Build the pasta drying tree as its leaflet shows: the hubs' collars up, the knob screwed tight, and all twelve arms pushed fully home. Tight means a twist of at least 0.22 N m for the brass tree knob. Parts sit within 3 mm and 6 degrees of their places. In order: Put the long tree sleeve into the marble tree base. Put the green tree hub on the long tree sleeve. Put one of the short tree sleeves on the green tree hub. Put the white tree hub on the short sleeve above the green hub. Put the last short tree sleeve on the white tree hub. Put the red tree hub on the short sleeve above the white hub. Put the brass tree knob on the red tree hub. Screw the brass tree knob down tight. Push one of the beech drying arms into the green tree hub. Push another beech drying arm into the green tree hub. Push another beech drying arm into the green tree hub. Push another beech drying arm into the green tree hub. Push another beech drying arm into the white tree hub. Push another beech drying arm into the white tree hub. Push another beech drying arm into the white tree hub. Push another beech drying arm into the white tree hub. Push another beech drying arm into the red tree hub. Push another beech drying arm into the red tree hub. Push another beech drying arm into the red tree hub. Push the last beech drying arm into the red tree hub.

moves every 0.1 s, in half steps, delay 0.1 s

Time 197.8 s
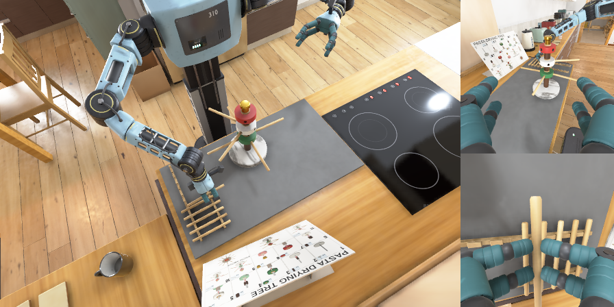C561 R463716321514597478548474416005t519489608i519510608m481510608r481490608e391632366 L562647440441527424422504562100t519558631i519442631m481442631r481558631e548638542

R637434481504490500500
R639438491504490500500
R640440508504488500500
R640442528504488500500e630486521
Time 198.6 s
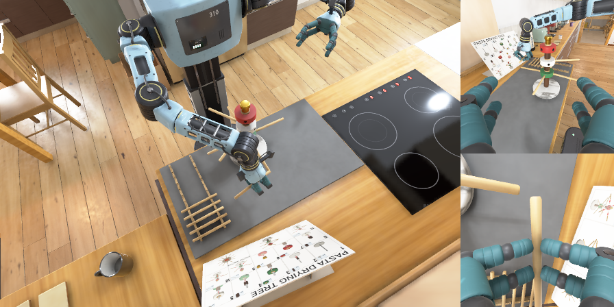C561 R508697327514598485558480421005t519489607i519510608m481510608r481490608e430629367 L563647440441527424422504562100t519558631i519442631m481442631r481558631e548638542

R585470623502494499500
R573476632502494499500
R563478638502494499500e541486520
R556482643504494500500e538482523
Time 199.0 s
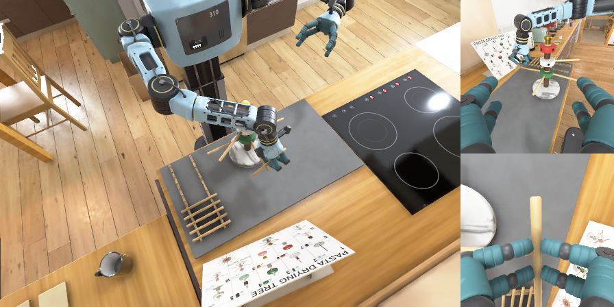C561 R522692347515598487560480423005t519489607i519510608m481510608r481490608e439627371 L563647440441527424422504562100t519558631i519442631m481442631r481558631e548638542

R549482646504492500500
R541482648505490502500
R531480650506488504500
R516480652507484506500
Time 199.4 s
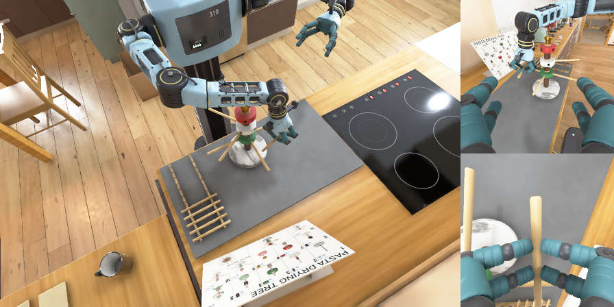C561 R531689370515598489564482425005t519489608i519510608m481510608r481490608e446624375 L563647440441527424422504562100t519558631i519442631m481442631r481558631e548638542

R499480646508480508500
R478480633507478512500e520488516
R459482613508476514500e509484507 Le504498498
R446484592506476515500
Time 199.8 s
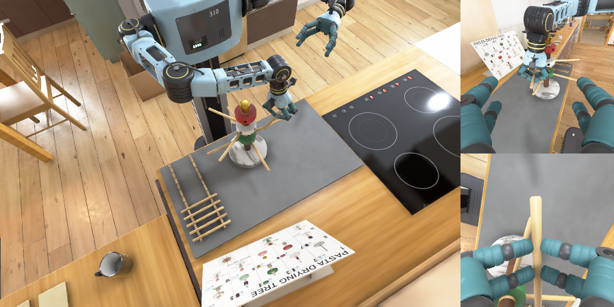C561 R531686394511599494572488432005t519489607i519510608m481510608r481490608e450623378 L563647440441527424422504562100t519558631i519442631m481442631r481558631e548638542

R443488572505476513500
R446492553505480513500
R452496536505484511500
R458500520504488509500
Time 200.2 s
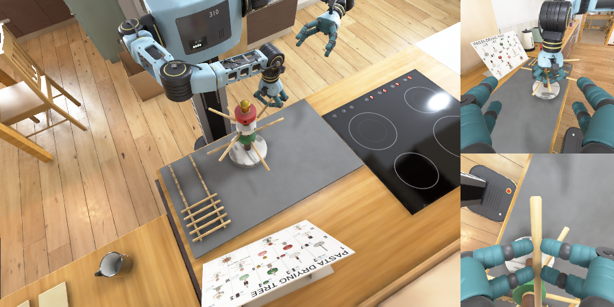C561 R521685406504600498582496442005t519489607i519510608m481510608r481490608e449621377 L563647440441527424422504562100t519558631i519442631m481442631r481558631e548638542

R467502510502492506500
hold
hold
R494500500
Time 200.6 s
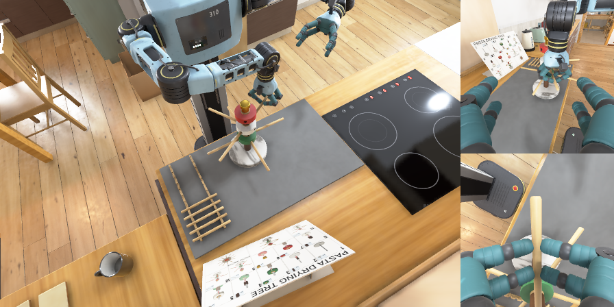C561 R518685407502600499584498445005t519489607i519510608m481510608r481490608e448621376 L563647440441527424422504562100t519558631i519442631m481442631r481558631e548638542

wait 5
R496498500
hold
hold
hold
R495498498
R491496495
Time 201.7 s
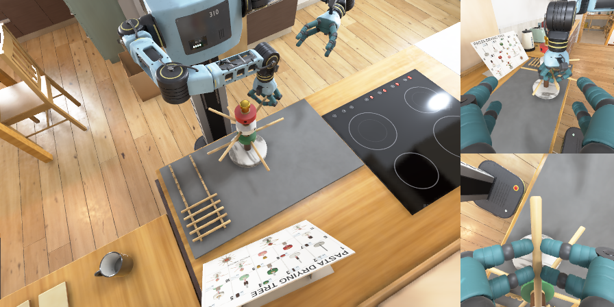C561 R517685407501600499584498445005t519489607i519510608m481510608r481490608e447621376 L563647440441527424422504562100t519558631i519442631m481442631r481558631e548638542

R490496491
R488498488
R484498483
R482498477
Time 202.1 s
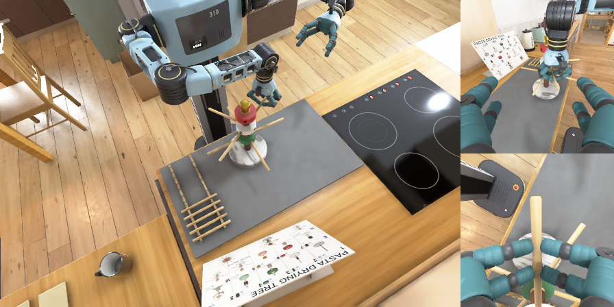C561 R516685406501600499584498445005t519489607i519510608m481510608r481490608e446621375 L563647440441527424422504562100t519558631i519442631m481442631r481558631e548638542

R481498475
R482500477
R483500481
R487500486
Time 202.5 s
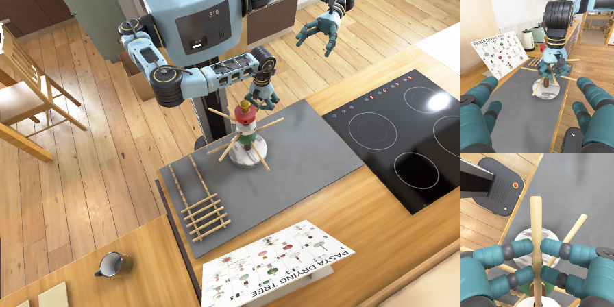C561 R514685402502600499584498445005t519489607i519510608m481510608r481490608e443621373 L563647440441527424422504562100t519558631i519442631m481442631r481558631e548638542

R490498491
Rt500502498i500495497m500496497r500505496
R496498500500502500500t500501500i500498499m500499499r500502499
Rt500499500i500501500m500501500r500499500
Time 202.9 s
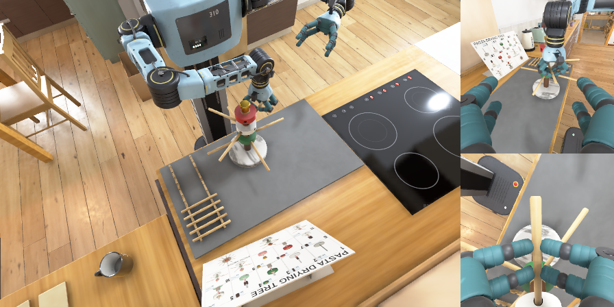C561 R513685400501600499584498445005t519489607i519510608m481511608r481490608e441621372 L563647440441527424422504562100t519558631i519442631m481442631r481558631e548638542

Rt500497500i500503500m500503500r500497500
Rt500495500i500505500m500505500r500495500
Rt500493500i500508500m500507500r500492500
Rt500495501m500506501
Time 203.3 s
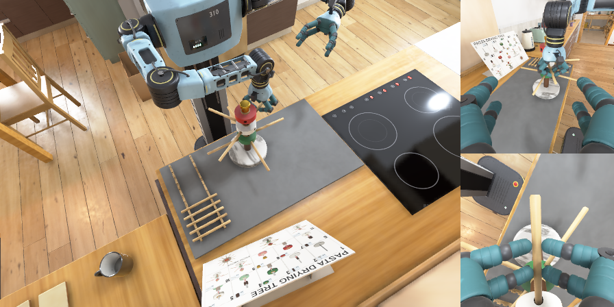C561 R512685400501600499583498445010t519486608i519513608m481513608r481487608e441621372 L563647440441527424422504562100t519558631i519442631m481442631r481558631e548638542

R499500503i500504501r500496501
hold
R496486500i500499500m500499500r500501500
R494464496t500503499i500495498m500495498r500505498
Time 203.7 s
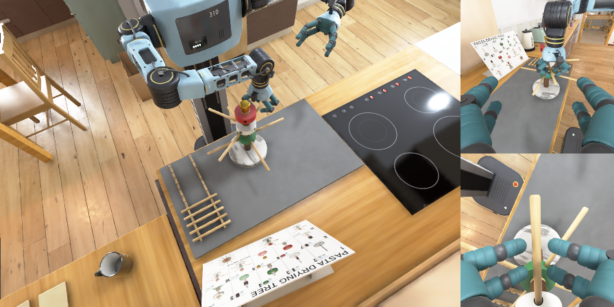C561 R513685400501600499583498445021t519481609i519519609m481519609r481481609e441621372 L563647440441527424422504562100t519558631i519442631m481442631r481558631e548638542

R489430489498504496500t500501500i500498499m500498499r500502499e484458494
R481398480496508495500t500503498i500495497m500495497r500505497
R473372468492512492500t500501500i500499500m500499500r500501500
R467356458490516491500t500503498i500495498m500496498r500504498
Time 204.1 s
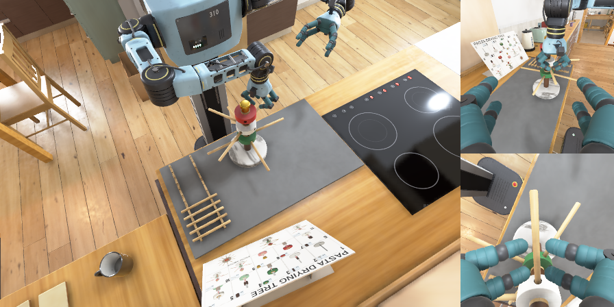C561 R512676398503600498582497443016t519483608i519516608m481516608r481484608e439616371 L563647440441527424422504562100t519558631i519442631m481442631r481558631e548638542

R459356450489518489500t500500501i500500501m500500501r500500501
R452368442487518490500i500502502m500502502r500498502
R445394436487518490500t500499502
R434426430487516490500r500498502e421468488
